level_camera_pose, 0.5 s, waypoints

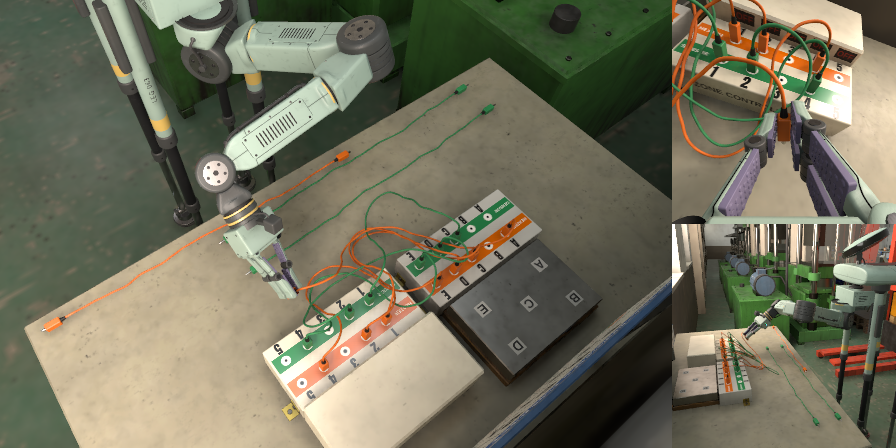R -77 900 408, 51 64 -58, -61 -21 -76, 13. Base. Camera 1009, 1 86 52, 100 -1 0
R481725352551564442439479424013 B500500500

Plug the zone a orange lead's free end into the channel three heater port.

R483724351559536427425491435000
